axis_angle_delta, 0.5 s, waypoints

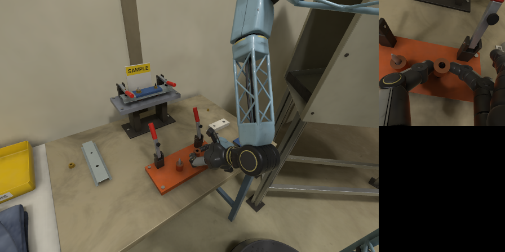R 575 -6 69, 77 -20 -61, -18 -98 9, 23, tips 0 -25 175, 30 95 176, 0 21 177, -30 97 176. Base. Camera 334 421 583, 45 -65 -62, -80 -60 5

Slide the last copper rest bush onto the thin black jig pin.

position: 0.0 0.1 -2.2; rotation: 0.55 0.80 0.24 0.1; gripper: 0.9; thumb: 0.0 1.1 -0.4; index: 0.0 0.0 0.0; middle: 0.0 -1.6 -0.6; ring: 0.0 0.0 0.0
base: 0.0 0.0 0.0
